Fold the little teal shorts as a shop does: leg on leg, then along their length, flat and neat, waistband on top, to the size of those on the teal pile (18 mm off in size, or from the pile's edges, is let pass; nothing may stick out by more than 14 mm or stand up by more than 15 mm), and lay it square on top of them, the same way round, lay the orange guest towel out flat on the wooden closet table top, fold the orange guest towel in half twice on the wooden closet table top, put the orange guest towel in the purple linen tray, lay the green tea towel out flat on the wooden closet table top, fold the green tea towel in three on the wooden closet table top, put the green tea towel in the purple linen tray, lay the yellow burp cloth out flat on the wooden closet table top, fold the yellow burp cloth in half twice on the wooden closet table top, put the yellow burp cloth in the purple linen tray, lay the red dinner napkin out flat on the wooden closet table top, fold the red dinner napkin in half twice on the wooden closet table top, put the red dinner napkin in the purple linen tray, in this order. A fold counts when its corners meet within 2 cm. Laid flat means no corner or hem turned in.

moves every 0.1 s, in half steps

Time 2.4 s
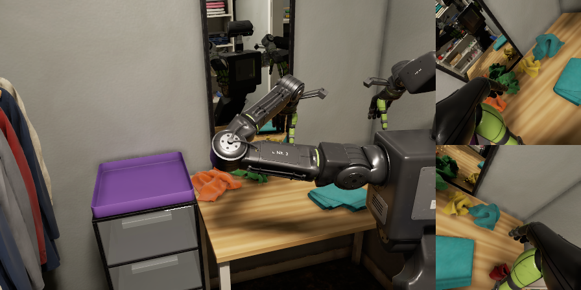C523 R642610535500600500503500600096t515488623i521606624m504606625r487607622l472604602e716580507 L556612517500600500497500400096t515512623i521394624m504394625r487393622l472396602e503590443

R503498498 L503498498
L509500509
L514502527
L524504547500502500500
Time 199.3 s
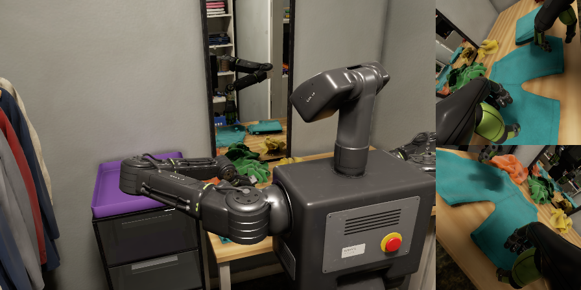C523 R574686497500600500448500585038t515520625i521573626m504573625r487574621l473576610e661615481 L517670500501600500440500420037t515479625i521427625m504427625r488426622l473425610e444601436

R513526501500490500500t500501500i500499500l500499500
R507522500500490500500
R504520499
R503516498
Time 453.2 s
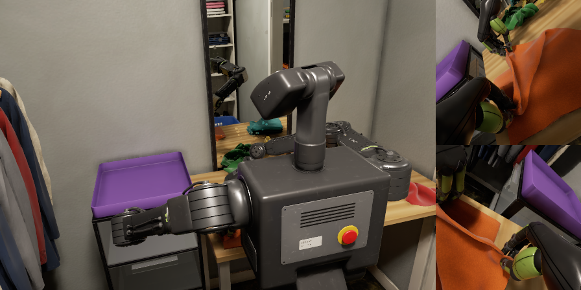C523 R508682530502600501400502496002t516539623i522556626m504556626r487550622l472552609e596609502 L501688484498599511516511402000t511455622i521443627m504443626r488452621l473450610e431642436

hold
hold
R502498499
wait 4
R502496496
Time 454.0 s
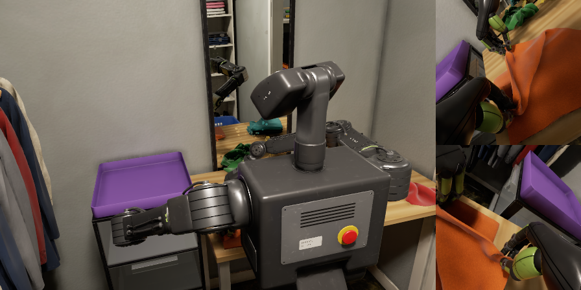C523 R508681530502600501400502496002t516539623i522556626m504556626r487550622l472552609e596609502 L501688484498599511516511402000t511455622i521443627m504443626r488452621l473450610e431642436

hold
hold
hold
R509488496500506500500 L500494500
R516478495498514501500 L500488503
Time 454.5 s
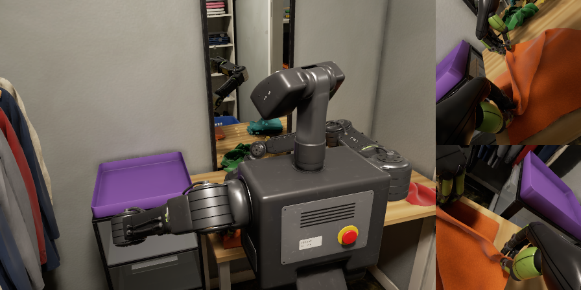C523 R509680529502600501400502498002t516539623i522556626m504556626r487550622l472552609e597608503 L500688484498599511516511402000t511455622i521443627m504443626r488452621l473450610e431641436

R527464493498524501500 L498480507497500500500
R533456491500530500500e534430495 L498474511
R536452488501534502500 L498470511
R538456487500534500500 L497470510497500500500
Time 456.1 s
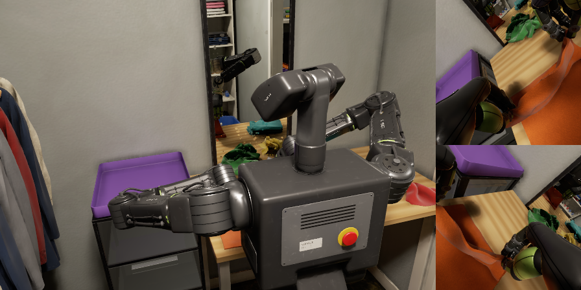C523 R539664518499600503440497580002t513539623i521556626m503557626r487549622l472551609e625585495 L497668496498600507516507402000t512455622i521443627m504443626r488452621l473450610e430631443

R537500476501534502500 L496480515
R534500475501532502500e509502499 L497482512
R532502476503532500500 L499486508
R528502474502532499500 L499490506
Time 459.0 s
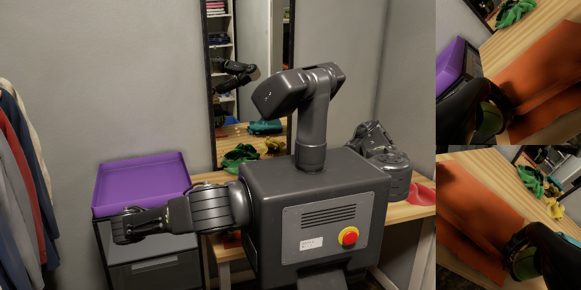C523 R554689491500600502477498597006t514537623i521557625m504559625r487556622l472557609e621610499 L500688484499600504517505402000t512457622i521442626m503441626r488446621l472443610e431641437

R502498496t502489501i500510500m500508500r501508499l501508500 L500500497t504519503i500491499m501492499r500488500l500493499
R502496496497498500500t501493500i500506500m500505500r500506499l500507500 L502498496497500500500i500493500m500494500r500491500l500493500
R501496494494496499500t500492500i500508500m500508500r500510500l500510500 L504496495496500498500t500510500i500491500m500491500r500490500l501489500
R502496496494496499500t499496500i500504500m500504500l500507500 L502496496496500498500t499503500i500495501m500495501
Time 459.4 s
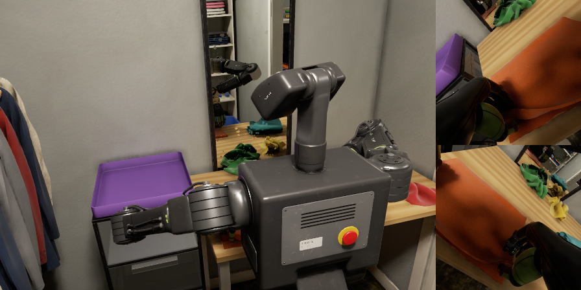C523 R555689490500600499475501597024t516527624i521566625m504566625r488566621l472568609e623608499 L501689483500600502517502401027t516475625i521433625m504434625r488434621l472433610e431641437

R502494496497496500500t500494500i500506500m500506500r500507500l500507500 L501494494497500500500t499504500i500494501m500494501r500493500l501492500
R501492494497494500500t500496500 L501492494m500496500
R501484494497494500500 L501486494t500502500i500498500
R501476494497494500500 L501478494
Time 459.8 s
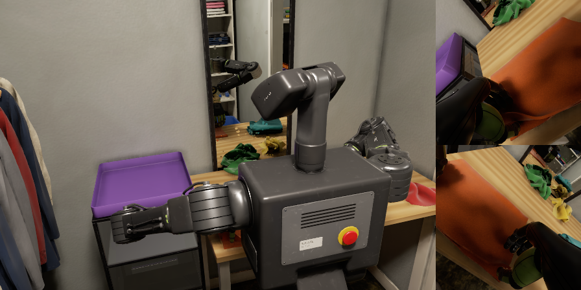C523 R555687489501600496471504596035t515522624i521572625m504572625r488573621l472574609e624606498 L501687482500600500517500401036t515479625i521428626m504428625r487427621l473426610e430640437

R501468494499492498500e510468497 L502470493
R502466496499492498500e509466496 L502466493500502500500
R502466499500488500500e514466492 L501464494500508500500
R498466501500484500500 L499464498500514500500
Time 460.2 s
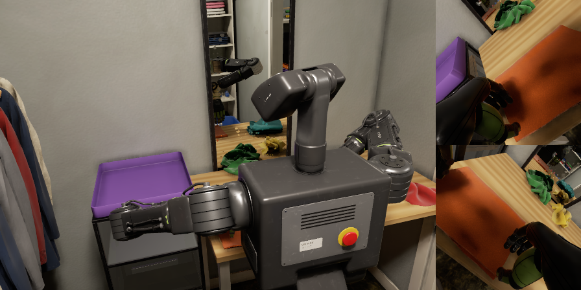C523 R555680489502600496465505593036t515521624i521572625m504572625r488573621l472575609e627599497 L501680481500600500514500401036t515479625i521428626m504427625r487427621l473425610e430637438

R494466509500480500500 L500468500500522500500
R489466515501476502500 L502468503500530500500
R483464525501474502500 L500462507500534500500
R481466529501474502500 L498462507500534500500
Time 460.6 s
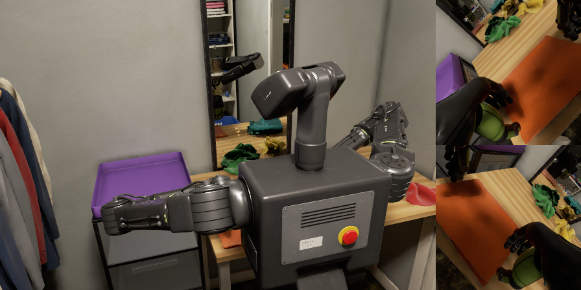C523 R553673493502600497449504586036t515521624i521572625m504572625r488573621l472575609e631592494 L501674482500600500494500400036t515479625i521428626m504427625r487427621l473425610e425630436

R482470526501478502500 L498468507500528500500
R487476519501486502500 L499476506500520500500
R493486510500492500500 L500486503
L500494500
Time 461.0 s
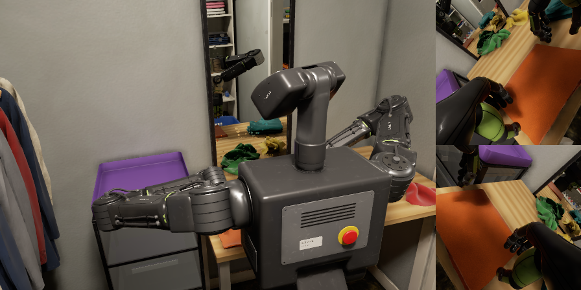C523 R550669497502600497439503579036t515521624i521572625m504572625r488573621l472575609e633588493 L500668484500600500479500402036t515479625i521428626m504427625r487427621l473425610e423626434

hold
L500498497500500500500
R497498500i500501500l500501500 L500498497500502500500
R478500504500494500500e476494508 L499500496500508500500
R453504510500486500500t500499500i500501500m500501500r500501500l500502500e453492517 L496502495502514499500t500502500i500499500m500499500r500499500l499498500
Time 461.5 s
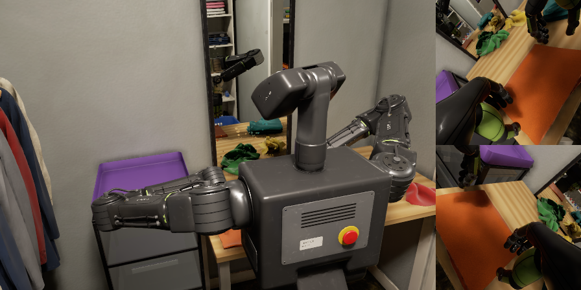C523 R548669498502600497438503578036t515521624i521573625m504572625r488573621l472575609e631587493 L500669483500600500476500403036t515479625i521428626m504427625r487427621l473425610e422626433

R427506519502478499500i500501500l500501500e433492524 L495506494502524499500
R407504526502470499500t500498500i500502500m500502500r500502500l500502500e420492526 L494508492503530498500t500502500i500498500m500498500r500498500l500498500e481482467
R402506525500468500500l500501500e415496523 L495510489502534496500
R404508525500468500500t500498500i500502500m500502500r500502500l500502500e416496517 L495510489500534497500t500502500i500498500m500498500r500498500l500498500
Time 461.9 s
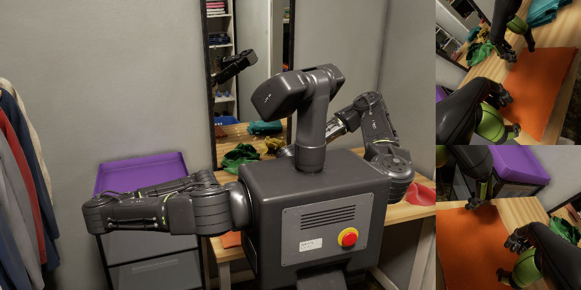C523 R527671503504600498422504562040t515520624i521575626m504574625r488575621l472577609e609585499 L499671482502600501454502411040t515481625i521426626m504425625r487425621l473423610e417622425

R411512523500468500500t500498500i500501500e418500513 L496514488502534499500
R418512523500468500500t500498500i500501500m500502500r500502500l500502500e421502508 L497514490503534498500t500502500i500498500m500498500r500498500l500498500
R424512521500468500500i500501500e430510506 L499514491503534498500m500499500
R427514519501468502500t500498500i500502500m500502500r500502500l500502500e443532507 L500514493502534499500t500502500i500498500m500498500r500498500l500498500
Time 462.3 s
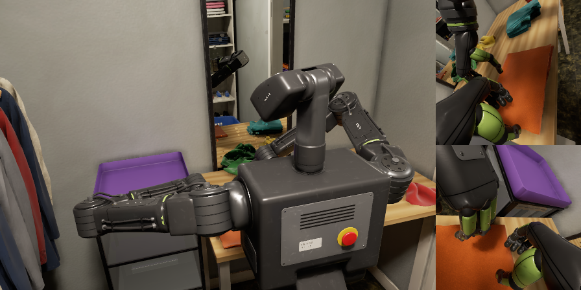C523 R511674508506600498410506544043t515518624i521576626m504576625r487577621l472579609e597586500 L498674480503600502435504424044t515482625i521424626m504424625r487423621l473421610e416621421

R433514517501468502500l500501500e460554510 L498514494502534499500m500499500
R440518516500468500500t500498500i500502500m500502500r500502500l500502500e463562507 L498516494500534497500t500502500i500498500m500498500r500498500
R450516517500466500500l500501500e461556504 L498516494503534498500m500499500
R455518513500466500500t500498500i500502500m500502500r500502500l500502500e463554500 L499516496503534498500t500502500i500498500m500498500l500498500
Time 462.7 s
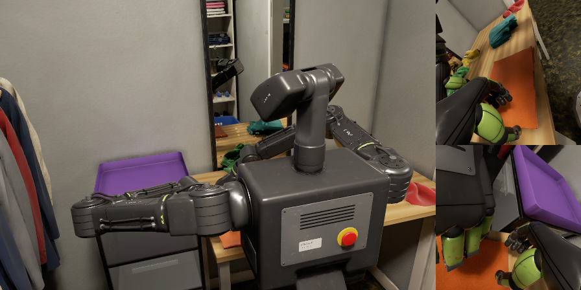C523 R497678512506600499402506521047t515516624i521578626m504578625r487579621l472581609e587597502 L497678479505600502418506443047t515484625i521422626m504422625r487421621l473420610e415619420

R463516510501468502500m500501500l500501500e469552498 L499516496502534499500m500499500r500499500
R472518506501468502500t500498500i500502500m500502500r500502500l500502500 L501518494502534499500t500502500i500498500m500498500r500498500
R482518506501466502500m500501500l500501500 L502518496503534498500
R488520504500468500500 L502520496503532498500
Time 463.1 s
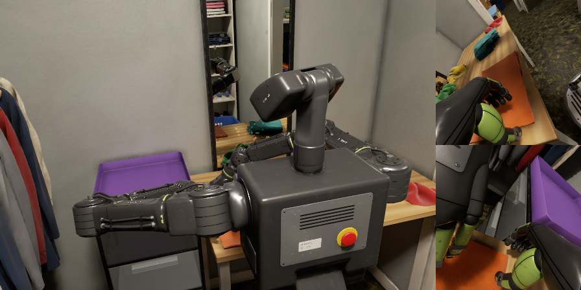C523 R490682514506600500400506497051t515514624i521580626m504580625r487580621l472583609e582609501 L497682478508600502407508465051t514486625i521420626m504420625r487419621l473418610e416620422

R496522501500480500500 L502522496502522499500
R499526498500490500500 L502526499500510500500
R502528499 L502530499
R503528498 L502530499
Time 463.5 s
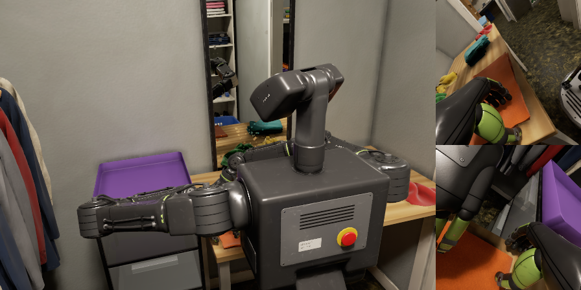C523 R489688514506600500401506487051t515514624i521580626m504580625r487581621l472583609e579616500 L497688478509600502404509475052t514486625i521420626m504420625r487419621l473418610e417623423

R504526499 L502526499
R503522498 L502520499
L502510499
R503506498
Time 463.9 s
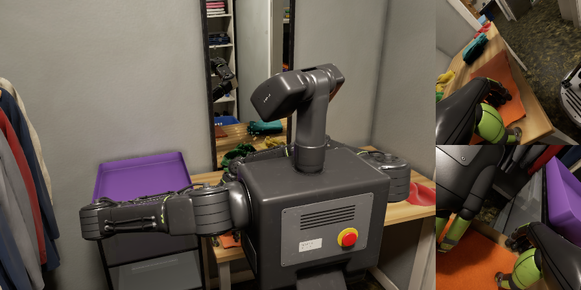C523 R489692514506600501401506487051t514514624i521580625m504580625r487581621l472583609e579619499 L497691478508600502404509475052t514487624i521420626m504420625r487419621l473418610e418625424

Rt501500500 Lt501500500i499500500
hold
Rt501503500i500498500m500499500r500494500l500494500 Lt501497500i500502500m500501500r500506500l500505499
R504506499t501509500i500495500m500498500 Lt501490499i500505499m500502500
Rt501515498i500492499m500496499 Lt501482498i500509499m500504500
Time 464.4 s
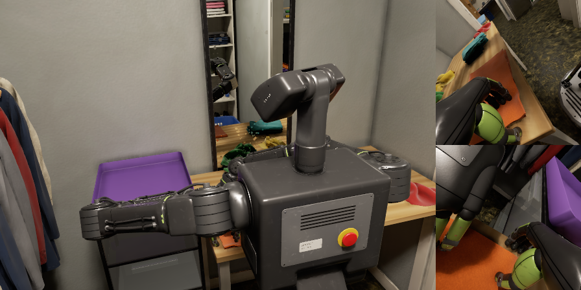C523 R489692514506600501401506487050t515514624i521579625m504579625r487576621l472578609e578619499 L497691478508600502404508475051t515486624i521421625m504420625r487423621l473422609e418625424

Rt502519497i500491499m500495499r500497500l500498500 Lt502476496i500512498m500506499l500501500
R506506498t501514498m500495499r500497500l500497500 L503506498t502478495i500513498m500508499r500503500l500503500
R505504496t501514498i500494499m500495500r500496500l500496500 L503506498t501490498i500510499r500505500l500505500
R506504495501500502500t501511498i500494499m500495499r500495500l500495500 L504504499t500492498i499511499m500507500r500507500l500507500
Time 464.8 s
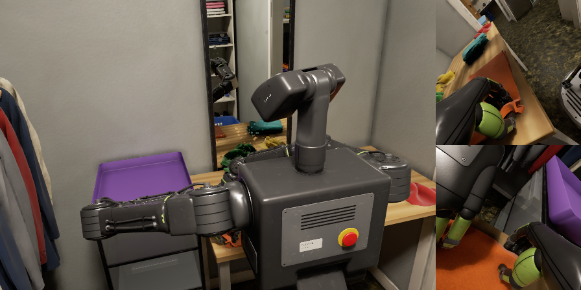C523 R490692514507600501401507487028t515528622i521570624m504573624r487572621l472574609e579619499 L498692479509600503404509475017t517461620i521431624m504428624r487427621l473426609e418625424

R508504497t501510498i500494499m500495500r500495500l500495500e506496501 L504504499t500498500i500508499m500505500r500506500l500506500
R510504497t501508499i500495500m500495500r500495500l500495500 L506504498t500494499i500509499m500506500r500505500l500505500
R512504499i500496500 L507504500t500497500r500504500l500504500
R513504498t501506499i499495500m500496500r500496500l500496500 L509504499t501488495i499511497m500506499r500504500l500504500
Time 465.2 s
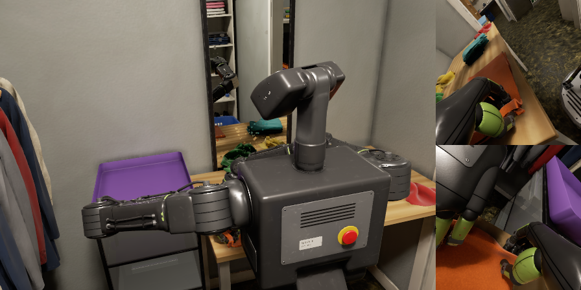C523 R491692514506600501401506487014t515536621i521565624m504567624r487566621l472568609e581617500 L499692479509600502404509475010t516460621i521437624m504434624r487435621l473433609e419625425

R513504498t501506499i499494499m500496500r500496500l500496500 L510504500t501488495m500505499r500504500l500504500
R514504499t501506499m500496500r500496500l500496500 L513504501t502481492i500513496m500507499
R516504501i500493498m500496499r500497500l500497500 L513504501t503480491i500514496m500507499r500502500l500502500
R516504501t501506498m500496499r500497500l500497500 L514504499t503479490i500514495r500502500l500502500
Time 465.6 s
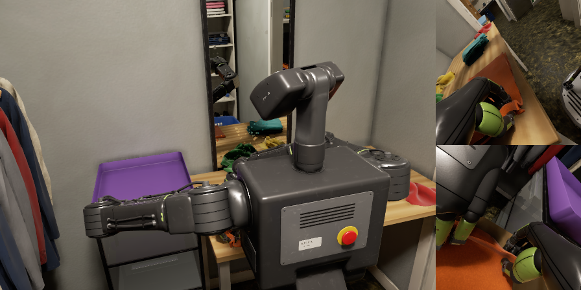C523 R493692514506600501401506487010t515539621i521564625m504564625r487562621l472564609e582617500 L501692480509600503404509474004t515458620i521440624m504438624r488439621l473437609e419626427

R516504501t501507498i500492498 L512506499t503479490i499515495m501507498r500503500l500503500
R513504501 L509506499t503478490i499515495
R510504500m500497499 L506504498t504478489i499515495l500502500
R510504500m500496499r500498500l500499500 L506506498t504477489i499516495m500507498r500502500l500502500
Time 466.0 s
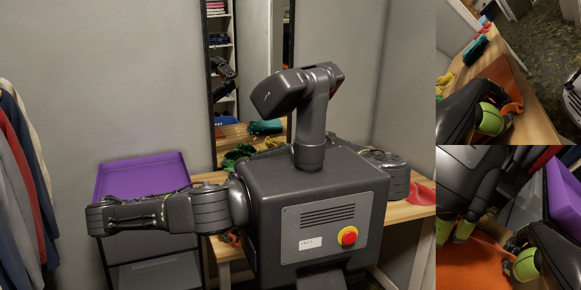C523 R494692514506600501401506487010t515539621i521564625m504564625r487561621l472562609e584617500 L502691480509600502404509474003t515458621i521440624m505439624r488441621l473439609e420626428

Li499516494m500508498
Ri500491498 Li499516494r500502500l500502500
Lt504475488i499516494r500502500l500502500
Rt501508498 Li499517494m500508497
Rr500499500l500499500 Lr500502500
Rm501496499 L505506496t504474487i498517493m500509497l500501500
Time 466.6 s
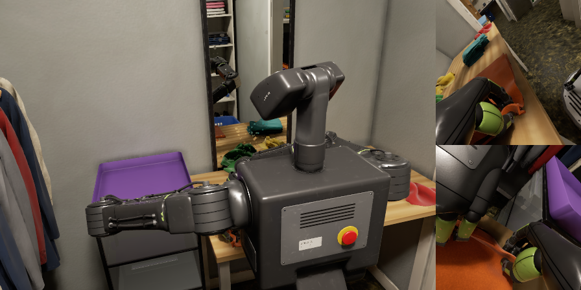C523 R495692514506600501401506487009t515539622i521563625m504563625r487560622l472561609e584617500 L503691480509600503404509474002t515458622i522442625m504441624r487444621l473443609e420626428

R507502500i499491498r500498500 L505504496i498517493r500502500l500502500
R507496500t501509497m500495499 L505500496
R510490500i499490498l500499500 L506494498t505473486m501509496
R510482500i500490497r500498500 L509484499i498518492r500501500
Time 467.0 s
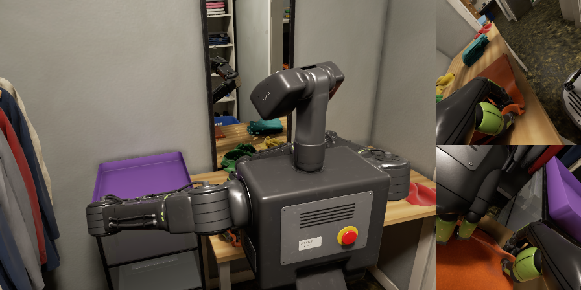C523 R496691514506600501401506487009t515538622i521563625m504562625r487558622l472560609e585616501 L503691480509600502404509474002t515458622i523442625m504441625r487446621l473444609e420626428

R510474500t502511496i500490497m500495498l500498500 L510474497
R509466499r500498500 L512464499t504473486i497517493
R509462499 L510460500m500510496
R509464499e508474504 L510466500l500501500
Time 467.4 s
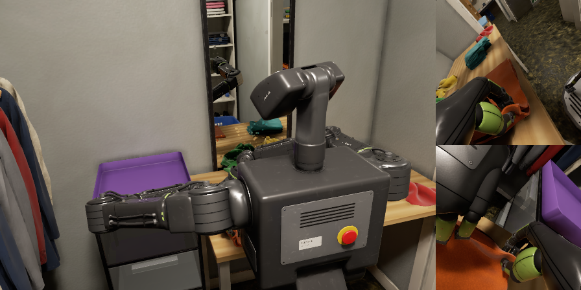C523 R497685515506600501401506487008t515538622i521561625m504561625r487556622l472558609e588613502 L505684480508600502404509475001t515458622i522443625m504441625r487446622l473444609e420624429

R507472500 L507474500i498518493r500501500
R504484499 L506486498t504472486
hold
Li498518492m501510496r500501500
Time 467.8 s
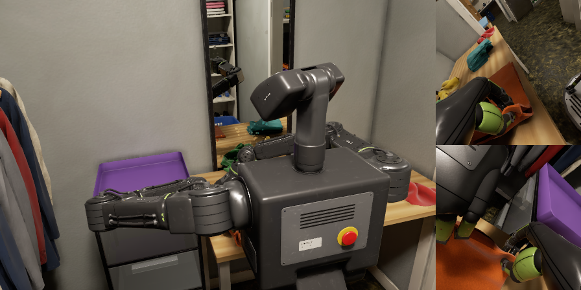C523 R498681515506600501401506487008t515538622i521561625m504561625r487556622l472558609e589610502 L505681480508600502404509475001t515458622i522443625m504441625r487447622l473445609e420623430

L502498499l500501500
Lt505471485i499519492
Lm500510496r500501500
R503496498 L504496499
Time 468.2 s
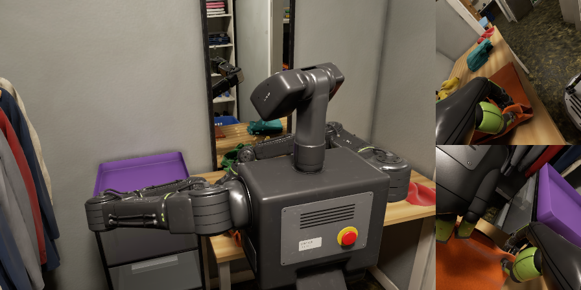C523 R498681515506600501401506487008t515538622i521561625m504561625r487556622l472558609e589610502 L505681480508600502404509475001t516458623i524443625m504441626r487448622l473446609e420623430

R507488500 L509488499m500511495r500501500e501490509
R512480503 L516478498m501511495r500501500l500501500
R521472505 L524468499
R526468506 L532464499
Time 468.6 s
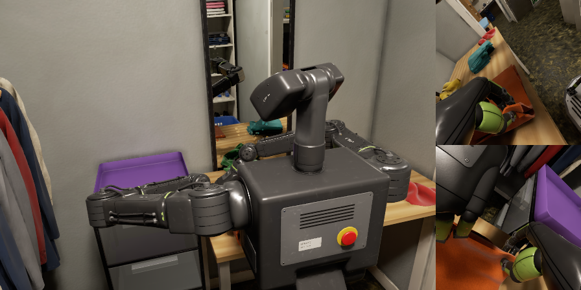C523 R500678515506600501401506487008t515538622i521561625m504561625r487556622l472558609e591608502 L508677481508600502404509475000t517458623i525443625m504442625r487448622l473447609e420621432

R532468506 L538466502
R538472507500500503500 L541472505
R543476508 L541476505
R543480508500500503500 L542478507
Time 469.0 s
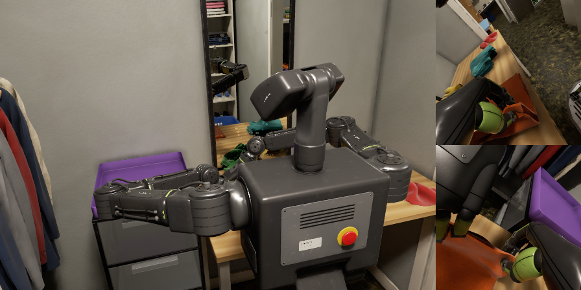C523 R508672517505600501401505487008t515538622i521561625m504561625r487556622l472558609e599605503 L516671482508600502404509475000t517458623i525443625m504442625r487448622l473447609e424620439

R543482508500500503500e543492498 L545482507501500502500
R546486509500500503500 L546486506
R546490509500500503500 L548492507
R546496509 L549498506498500501500
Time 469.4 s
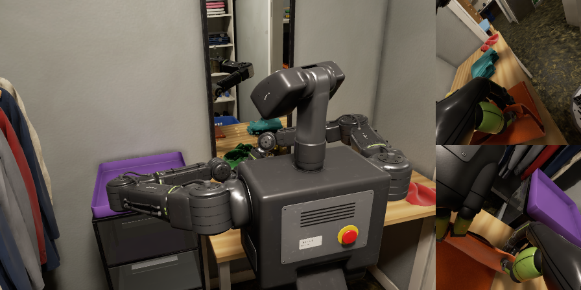C523 R517670519503600501401503487008t515538622i521561625m504561625r487556622l472558609e609604502 L526669484507600502404508475000t517458623i525443625m504442625r487448622l473447609e430620448

R547500510500500503500 L549500506
R547504510e540504493 L549502506
R546506509500500503500 L548506505
R543508508 L546510506e538506534
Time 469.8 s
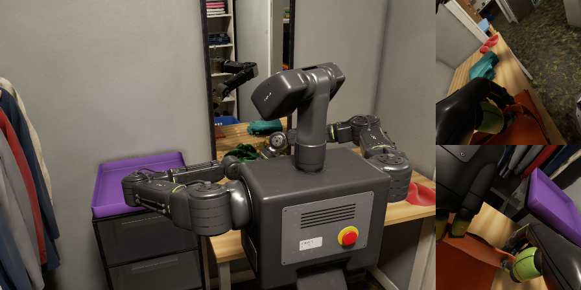C523 R526670521501600501401501487008t516539622i521561625m504561625r487556622l472558609e618605500 L536669486507600502404507475000t517458623i525443625m504442625r487448622l473447609e438622456

R540514508500500503500 L545516507501500502500
R538520507 L542522507
R535524507500500503500 L538526504
R532528506 L532530504500500500500
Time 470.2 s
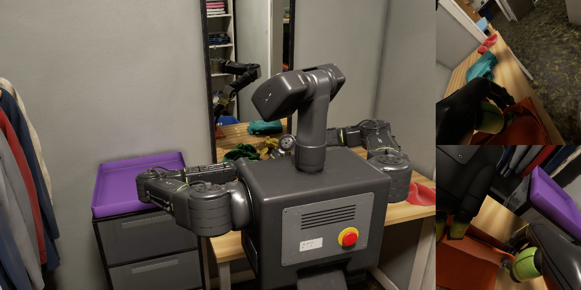C523 R535675523499600500401499487008t516539622i521561625m504561625r487556622l472558609e625609498 L545674488506600502403506475000t517458623i525443625m504442625r487448622l473447609e446624462

R529532506500502503500 L528532502
R525534507e512520493 L526536501500500500500
R518538504500500503500e506522495 L520542500
R513538501e504524495 L516542501
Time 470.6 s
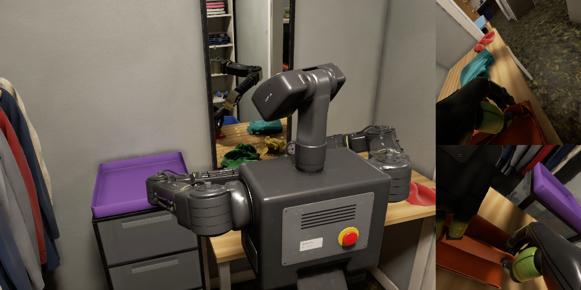C523 R540682525497600500401497487008t516539622i521561625m504561625r487556622l472558609e628614496 L550682489505600502403506475000t517458623i525444625m504442625r487448622l473447609e451629464

R507532500500500503500e500522497 L509536499500500500500
R501520502i499491497 L503524498
R499512498
hold
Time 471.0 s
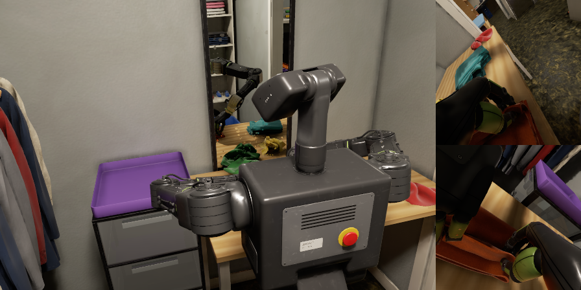C523 R541687525496600499401496487008t516538622i521561625m504561625r487556622l472558609e628617496 L552687490505600502403505475000t517458623i525443625m504442625r487448622l473447609e453632464

L496502495
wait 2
R499498498 Lt501480492i495513495m500508497r500499500l499498500
R500498497t501511497 L498502497t499499499i497502499m500501499r500493500l499493500
R502500499t500506498i500494498m501497499r500502500l500502500 L499504496t498508501i498497500m500497500r501493499l500492500
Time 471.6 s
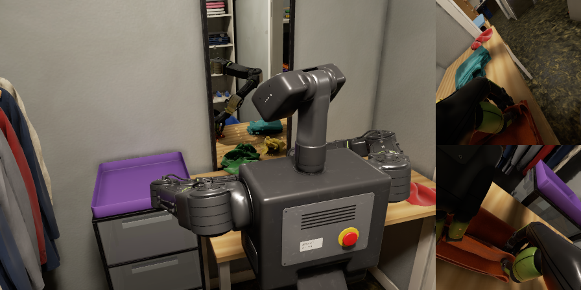C523 R541687525496600499401496487008t515538622i521561625m504561625r487556622l472558609e629617496 L552687490505600502403506475001t516459623i522443626m504443625r487446622l472445609e453632464

R502500499t500495501i500501500m500503500r500508500l500508500 L500504497t499512501i499493500m500493500r501492499l500489500
R503500498t500490501i500505500m500505500l501508500 L502502499t500513501i499491500m500492500r500492500l500491500
Rt500486501i500509500m500509500r500509499l499511500 L503500500t500513501i499492500m500493500r500492500l500492500
R502498496t500486501i500510500m500508501r500509500l500509500 Lt501513500i500494500m500494500r500492500l500493500
